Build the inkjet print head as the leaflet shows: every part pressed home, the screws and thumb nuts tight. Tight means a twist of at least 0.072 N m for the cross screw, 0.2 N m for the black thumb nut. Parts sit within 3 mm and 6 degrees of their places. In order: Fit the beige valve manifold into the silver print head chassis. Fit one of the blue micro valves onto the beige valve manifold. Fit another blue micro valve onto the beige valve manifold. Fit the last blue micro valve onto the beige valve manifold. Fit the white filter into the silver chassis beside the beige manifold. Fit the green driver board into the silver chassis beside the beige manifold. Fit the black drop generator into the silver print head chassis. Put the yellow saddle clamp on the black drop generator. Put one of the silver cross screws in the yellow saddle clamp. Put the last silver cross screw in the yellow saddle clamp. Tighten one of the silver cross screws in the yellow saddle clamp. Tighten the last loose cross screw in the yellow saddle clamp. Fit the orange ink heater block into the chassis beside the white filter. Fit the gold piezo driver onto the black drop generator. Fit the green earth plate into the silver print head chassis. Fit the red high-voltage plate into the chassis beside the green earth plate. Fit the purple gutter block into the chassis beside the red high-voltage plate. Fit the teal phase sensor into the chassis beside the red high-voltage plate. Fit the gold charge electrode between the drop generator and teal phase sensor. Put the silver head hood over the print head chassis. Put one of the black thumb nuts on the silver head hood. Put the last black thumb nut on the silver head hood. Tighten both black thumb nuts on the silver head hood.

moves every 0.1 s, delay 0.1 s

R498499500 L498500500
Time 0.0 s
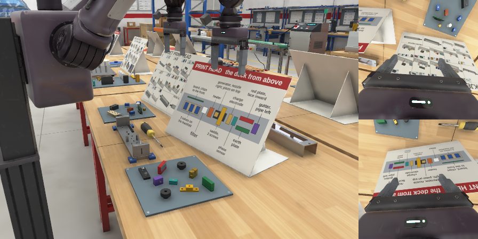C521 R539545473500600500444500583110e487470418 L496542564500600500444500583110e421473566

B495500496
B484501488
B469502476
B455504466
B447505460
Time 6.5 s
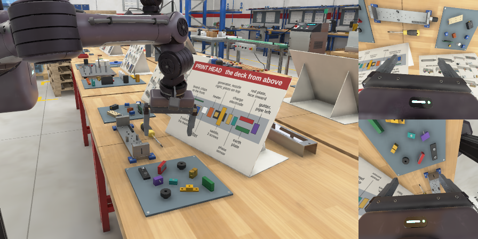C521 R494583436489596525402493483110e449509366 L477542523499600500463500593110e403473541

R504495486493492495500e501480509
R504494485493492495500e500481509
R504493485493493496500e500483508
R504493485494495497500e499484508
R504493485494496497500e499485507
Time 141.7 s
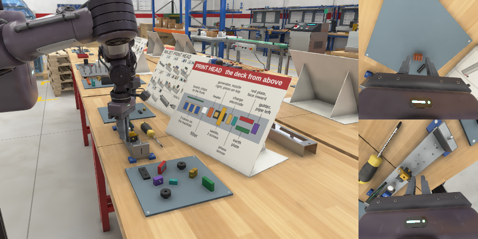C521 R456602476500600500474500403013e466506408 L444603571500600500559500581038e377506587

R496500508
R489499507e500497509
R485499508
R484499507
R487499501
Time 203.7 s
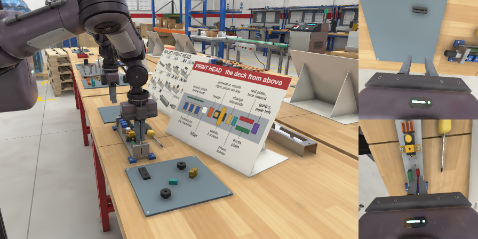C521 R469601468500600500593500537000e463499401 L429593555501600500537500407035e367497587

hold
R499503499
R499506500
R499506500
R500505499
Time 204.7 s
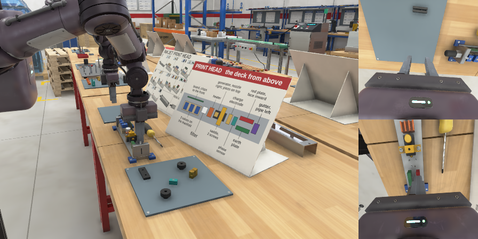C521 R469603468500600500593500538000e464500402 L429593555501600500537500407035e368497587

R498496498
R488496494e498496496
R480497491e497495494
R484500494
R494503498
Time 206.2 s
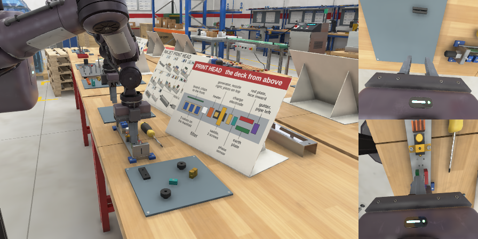C521 R464602466500600500593500537000e463499400 L429593555500600500537500407035e367497587

hold
hold
R500494499
R502487496500501500534
R507480488500504500500
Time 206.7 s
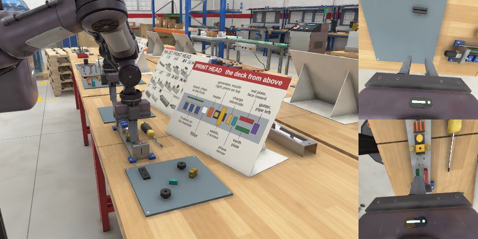C521 R464600466500600500593500537000e462498399 L429593555501600500537500407035e367497587

R514478479500507500500
R522482468500511500500
R528488458500513500500
R530496453500513500500
R531502453500513500500e487507470
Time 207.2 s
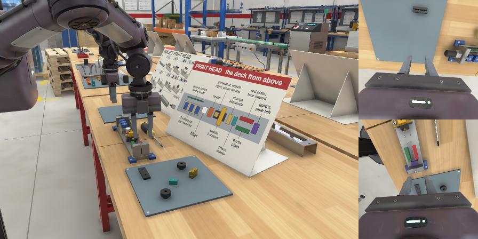C521 R475591450500600501598500520034e457496384 L429593555501600500537500407035e367497587

R531508453500513500500e489508477
R530511454499512499500
R529515457499512499500
R527517461500512500500
R521517470500510500500
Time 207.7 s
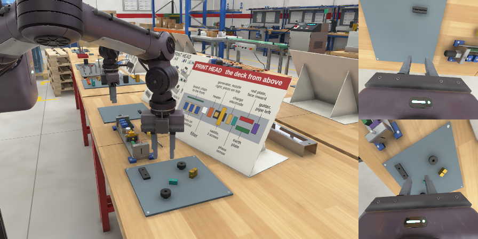C521 R492597425500600501600500496034e451502370 L429593555501600500537500407035e367497587

R513516480499508499500e502514497
R506512489
R502508495500502500500
R500504498
R498503499
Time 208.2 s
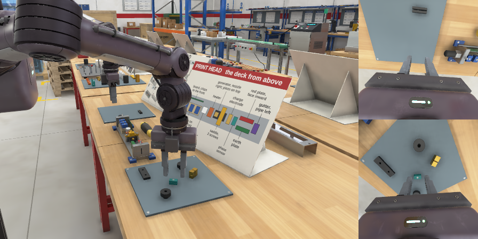C521 R498604417500600500599500486034e450508367 L429593555501600500537500407035e367497587

hold
R498500501
hold
hold
hold
hold
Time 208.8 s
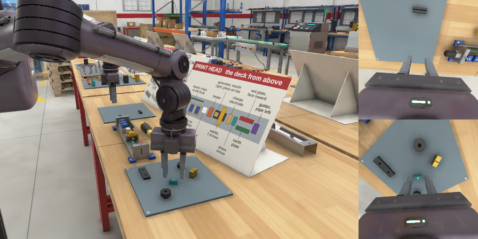C521 R498605417500600500599500486034e450508367 L429593555501600500537500407035e367497587

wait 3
R498502501
R498505501
R499506500
R499505500
R498504500e503507502
R498503500e502509500
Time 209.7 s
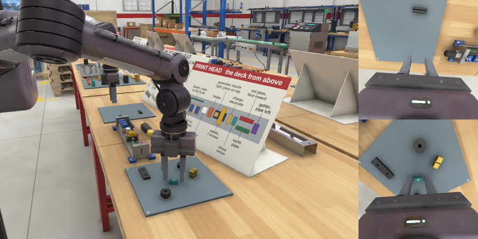C521 R498608418500600500599500486034e451509368 L429593555501600500537500407035e367497587

Re501504500
R499500500
R499500501
hold
hold
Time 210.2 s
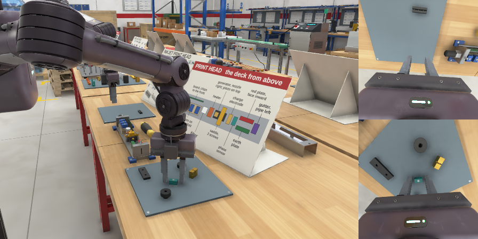C521 R498609418500600500599500486034e451511367 L429593555501600500537500407035e367497587

R499499500500500499466
hold
R498499500500500500500
hold
hold
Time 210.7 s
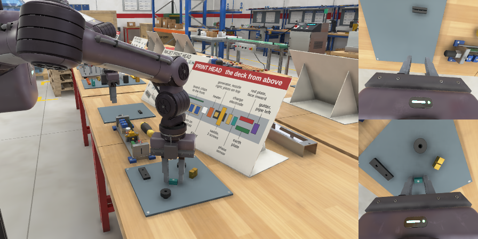C521 R498609418500600500599500486022e451511367 L429593555501600500537500407035e367497587

hold
hold
hold
R499493500
R497486502
R492480511500496500500
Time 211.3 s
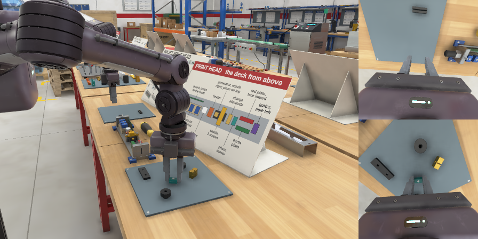C521 R498607418500600500599500486021e451511367 L429593555500600500537500407035e367497587

R486477522500493500500
R480475533500491500500
R475476540500489500500
R472479545500488500500e512483524
R471483548500489500500e515484531
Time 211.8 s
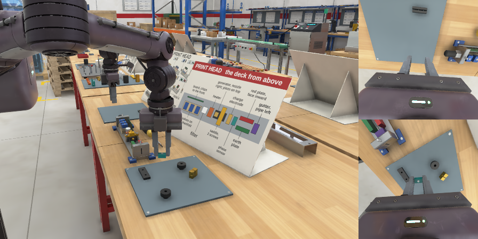C521 R488595434500600501600500502021e452507370 L429593555500600500537500407035e367497587

R470488548500489501500e515485534
R471492547500489501500e513482538
R471497546500489500500e512484540
R471502545501488500500e512491541
R473511542501488500500
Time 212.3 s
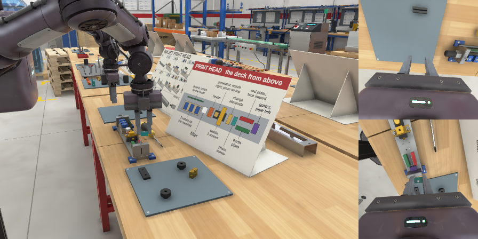C521 R472591460500600500597500523021e459497389 L429593555501600500537500407035e367497587

R477518537501490500500
R483523526501493500500
R491522514501495500500
R496518505
R498512501500499500500e504512505
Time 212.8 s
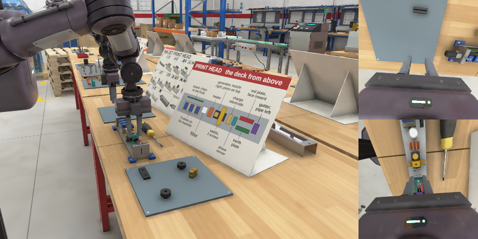C521 R463601475500600500593500538021e464500407 L429593555501600500537500407035e367497587

R499506499
R499503498
R500501498
hold
hold
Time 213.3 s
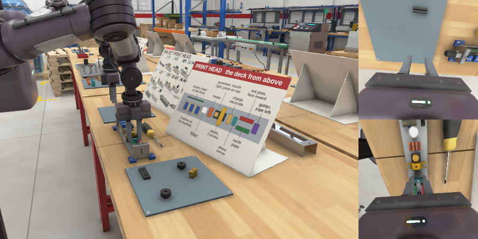C521 R463604475500600500593500538021e465503408 L429593555501600500537500407035e367497587

R499500499
hold
hold
hold
hold
hold
R500499498
hold
hold
R499500499
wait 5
R499501499
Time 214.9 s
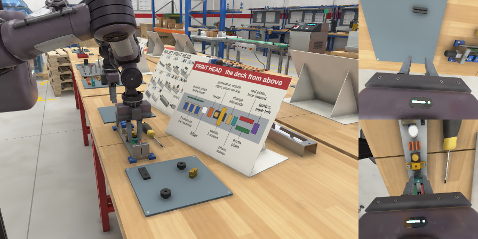C521 R464604475500600500593500538021e465503408 L429593555501600500537500407035e367497587

R499503499
R499504499
R499503499
R499503499
R499503499
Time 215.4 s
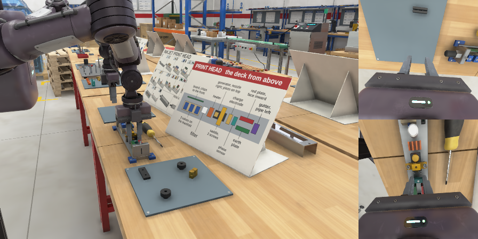C521 R463606475500600500593500538021e466504408 L429593555501600500537500407035e367497587

R500503499
R500505499
R500506500
R499504500
R499502500
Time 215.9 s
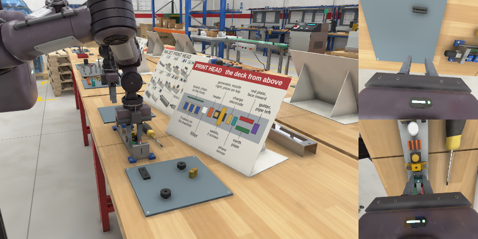C521 R463607475500600500593500538021e466505408 L429593555501600500537500407035e367497587

R499501500
R499500500
hold
hold
R499500500501500500514
R499500500500500500507
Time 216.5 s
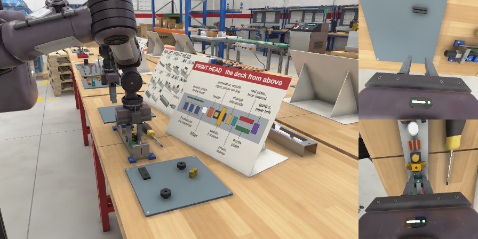C521 R463607475500600500593500538021e466505408 L429593555501600500537500407035e367497587

R499500500500500500500
hold
hold
hold
hold
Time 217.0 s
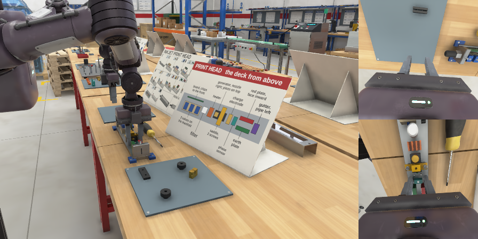C521 R463607475500600500593500538028e466505408 L429593555501600500537500407035e367497587

hold
R499492499
R500484499500501500500
R503479495500508500500
R507479490500517500510
R515481484500529500500
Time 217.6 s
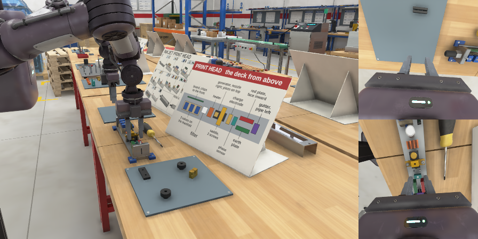C521 R464601474500600500595500530028e465503406 L429593555501600500537499407035e367497587

R522484478500538500500
R526489472500542500500e494497476
R528492470500542500500e492492478
R528494469500541500500e493498480
R528496469500541500500e494504480
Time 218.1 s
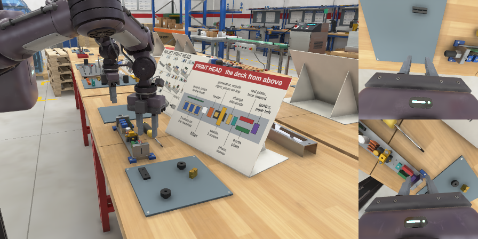C521 R478594461500600500591500458038e462500393 L429593555501600500537500407035e367497587

R529499469500541500500e495506482
R530500469499541500500
R530501470499541500500
R530502470500541499500
R528503470500541499500
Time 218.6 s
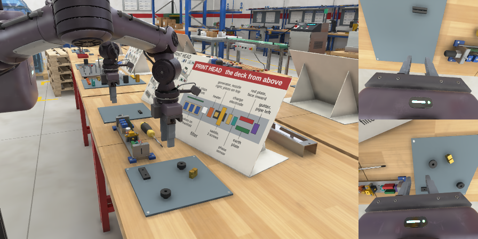C521 R495594444500600500534500406038e459504383 L429593555501600500537500407035e367497587

R526505471499541500500
R525507473499541500500
R523509475500540499500e502506501
R517510481500533499500
R511509487500525500500
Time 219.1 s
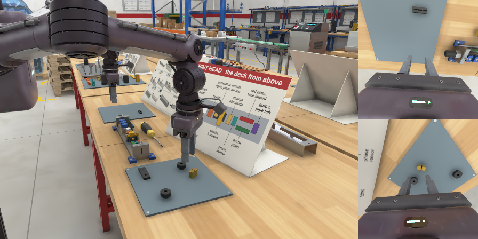C521 R509598429500600500459500409038e458509379 L429593555501600500537500407035e367497587

R506508492500515500500
R502506496500507499500
R500504498
R499503499
hold
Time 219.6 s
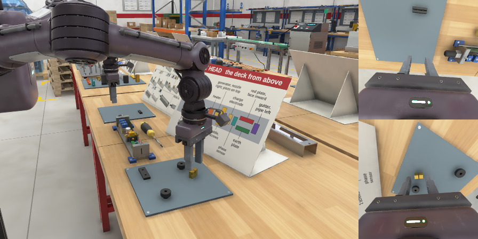C521 R512602426500600500442500419038e458511378 L429593555501600500537500407035e367497587

R498501499
hold
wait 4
R499498501
hold
hold
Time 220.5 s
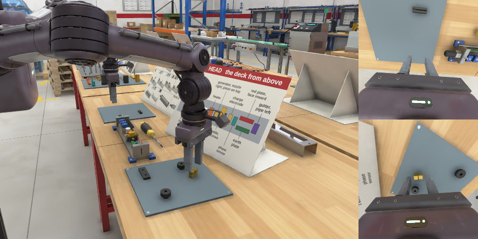C521 R512603426500600500442500418038e458511378 L429593555501600500537500407035e367497587

hold
R498503499
R498507499
R498511500
R499513501
R499510500
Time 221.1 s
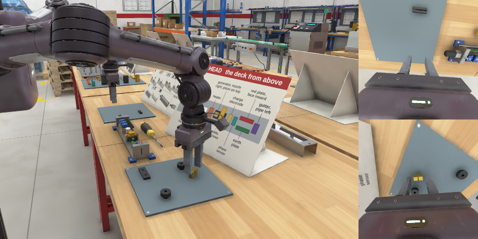C521 R512605426500600500442500418038e459513379 L429593555501600500537500407035e367497587

R499504499
R499500500
hold
R499500501500500500462
hold
R499499500
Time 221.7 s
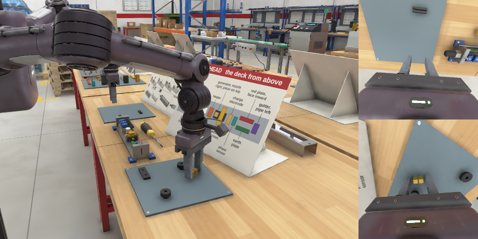C521 R512609426500600500442500419038e459514379 L429593555501600500537500407035e367497587

hold
hold
hold
hold
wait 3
R498493500
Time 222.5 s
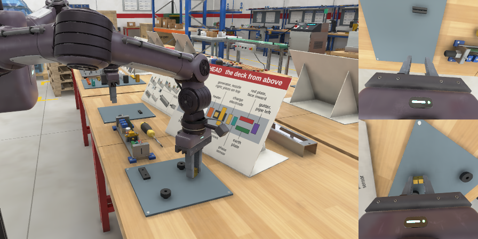C521 R512609426500600500442500419025e459514379 L429593555501600500537500407035e367497587

R496486502500501500500
R489480510500504500500
R480478519500508500500e500488504
R472479529499510500500e501483508
R466481535500511500500e503486512
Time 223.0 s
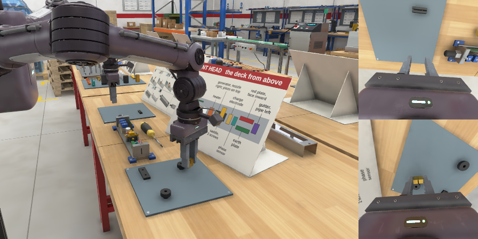C521 R507601430500600500437500422025e458510378 L429593555500600500537500407035e367497587

R462486539500511501500e504485515
R461489540500511501500e506488519
R461492541500512500500e507488524
R461494541500512500500e507487528
R461498540500511501500e508492530
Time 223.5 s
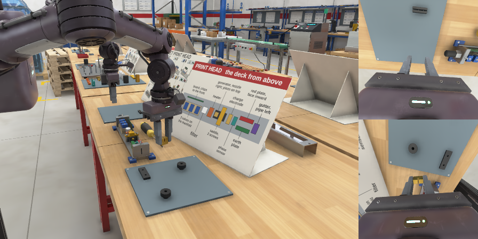C521 R488594452501600499422500438025e460503386 L429593555500600500537500407035e367497587

R461501539501511501500e509499531
R462504536501512500500
R466507533500511500500
R473511525500509500500
R482513517500507500500
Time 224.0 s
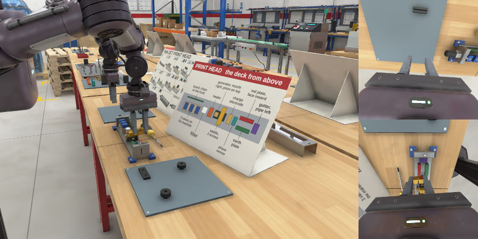C521 R468596472500600499410500456025e464502403 L429593555501600500537500407035e367497587

R490512508501505500500
R495509502501502500500
R498506500
R499504500
hold
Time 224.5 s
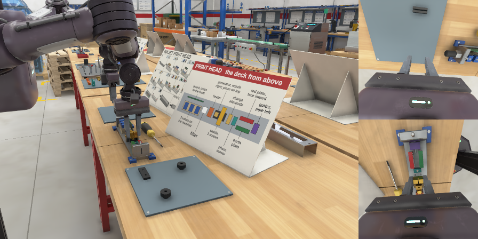C521 R462602478500600500407500462025e466505409 L429593555501600500537500407035e367497587

hold
hold
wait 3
R500500498
hold
hold
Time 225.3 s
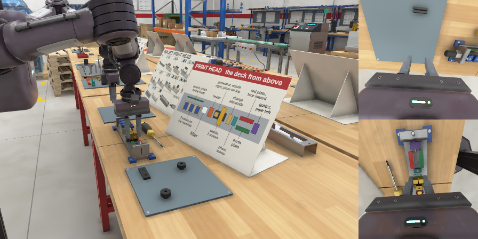C521 R462602478500600500407500462025e466506409 L429593555501600500537500407035e367497587

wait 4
R499501499
R499503499
R499506498
R499507498
R499505499
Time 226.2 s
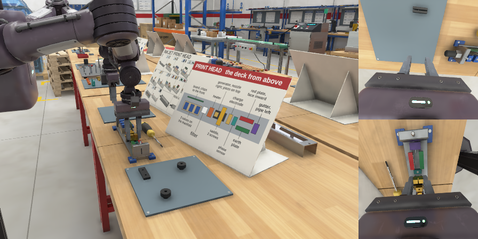C521 R462604477500600500407500462025e466507409 L429593555501600500537500407035e367497587

R499503499
R499503499
R499504499
R499504499
R499504499e500500504
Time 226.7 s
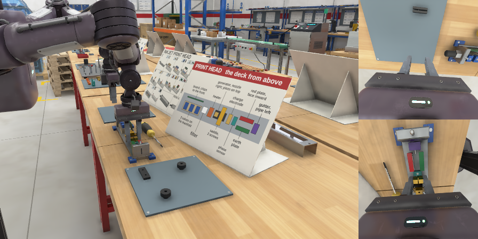C521 R462607477500600500407500462025e467508410 L429593555501600500537500407035e367497587

R499504499
R499505499
R499503499
R499501499
hold
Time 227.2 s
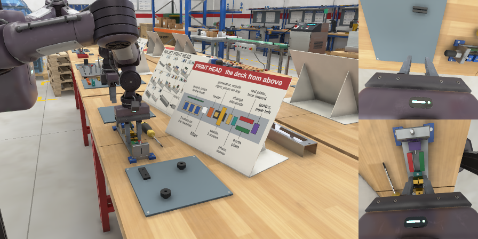C521 R462607477500600500407500462025e467508410 L429593555501600500537500407035e367497587

hold
hold
R499501499500500500515
R499501499500500500507
hold
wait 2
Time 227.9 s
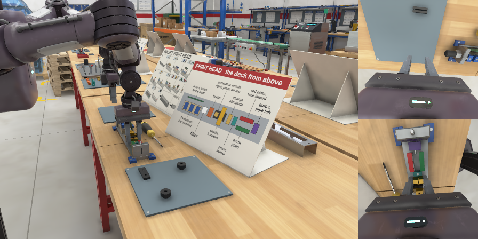C521 R462607477500600500407500462029e467508410 L429593555501600500537500407035e367497587

hold
hold
hold
R500497499 L499497499
R500492499e500492502 L499492499e503493499
R499484499e500484502 L499484499e504484499
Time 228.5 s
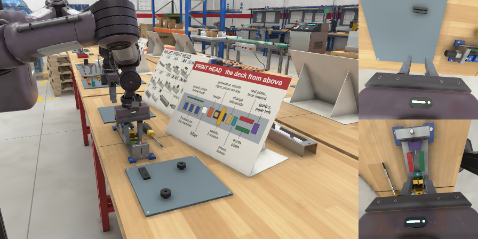C521 R462607477500600500407500462032e467508410 L429593555501600500537500407035e367497587

R499478499e500479501 L499477499e504478499
R499474499e500477500 L499473499e502477499
R499473499e500477500 L499473499e502477499
R499475499e500478501 L499476499e503477499
R499477499e500479501 L500477499e504478499
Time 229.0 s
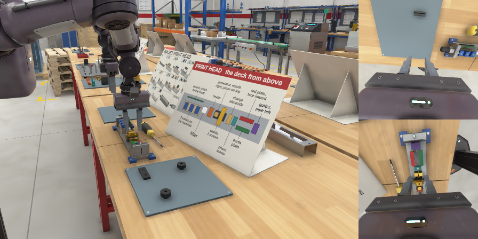C521 R462595477500600500407500462032e466496410 L429580555501600500537500407035e367486587

R500479499e500480502 L500478499e504479499
R500479499e500480501 L499479499e503479499
R499482498e500481502 L499481499e504480499
R499488498e501485503 L499487499e505483499
R499495499
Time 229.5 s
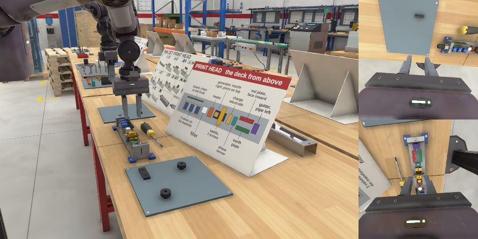C521 R463583477500600500407500462032e466485410 L429569555500600500537500407035e367474587

hold
hold
hold
hold
R504496495500501500540
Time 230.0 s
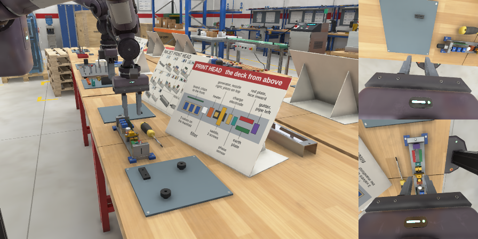C521 R463583478500600500407500462032e467483410 L429568555501600500537500407035e367472587

R511492491500503500540
R520488485500506500540
R528484480500509500540
R536479474500512500540
R541475470500515500535
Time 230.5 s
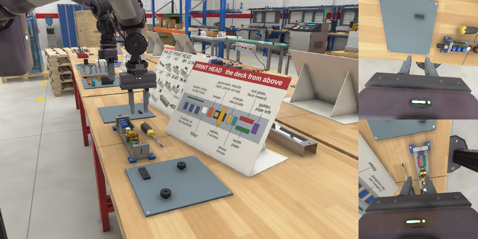C521 R471578472500600499404500471039e466481404 L429568555501600500537499407035e367472587

R542474471500517500500e492483483
R542475473500517500500e492480490
R542475473500516499500e494487493
R542476471500516499500e496493495
R542474471500516500500e495487501 L499499499
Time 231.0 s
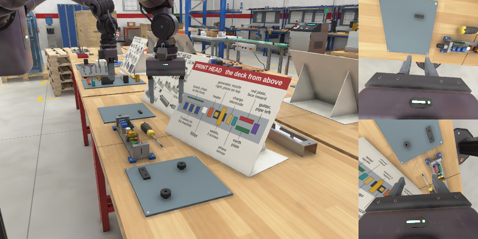C521 R494564457500600500400500501074e461474393 L429568555501600500537500407035e367472587

R542473470499517500500e496485507
R541472471499517499500e499490511
R540474472500516499500e503495516
R539476474500515500500
R537478476500514500500
